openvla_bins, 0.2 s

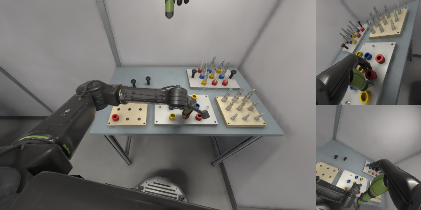R 32 -217 248, 0 63 77, 18 -76 62, 96, tips 15 -12 123, 21 106 124, 4 106 125, -13 107 122, -28 104 102. L 146 44 593, 1 63 78, -64 60 -48, 27, tips 15 -25 124, 24 -67 125, 6 -67 125, -10 -42 56, -22 -42 51. Base. Camera 550, 0 -63 -77

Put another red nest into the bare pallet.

128 128 128 128 128 128 255 128 128 128 128 128 128 128 128 128 128 128 128 128 128 128 128 130 130 128 128 128 34 128 128 128 128 128 128 128 128 128 128 128 128 128 128 128 128 128 128
